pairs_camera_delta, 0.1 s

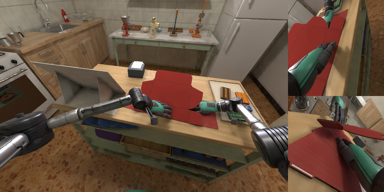R 314 118 697, -36 55 75, -89 -43 -11, 29, tips 56 104 75, 26 144 97, 3 153 102, -18 145 97, -40 123 85. L 55 124 584, -9 70 71, -88 28 -39, 30, tips 55 -104 74, 27 -143 97, 5 -155 98, -20 -149 93, -40 -123 85. Base. Head 4 39. Camera 1337, 0 -72 -69

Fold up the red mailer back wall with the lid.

R: position x=+1 y=+9 z=+2 rotation rx=-0.7 ry=+0.2 rz=-0.6 grip=-15 thumb thumb_x=+2 thumb_y=-1 thumb_z=+0 index index_x=+4 index_y=-10 index_z=+11 middle middle_x=+5 middle_y=-9 middle_z=+9 ring ring_x=+0 ring_y=-1 ring_z=+0 little little_x=+0 little_y=+0 little_z=+0 | L: position x=+0 y=+6 z=+12 rotation rx=-2.1 ry=-2.1 rz=+1.1 grip=+1 thumb thumb_x=+0 thumb_y=+0 thumb_z=+0 index index_x=+0 index_y=+0 index_z=+0 middle middle_x=-2 middle_y=+0 middle_z=-1 ring ring_x=-3 ring_y=+2 ring_z=+2 little little_x=+0 little_y=+0 little_z=+0 | base forward=+0 left=+0 turn_left=+0.0 | head pan=-0.1 tilt=+0.0
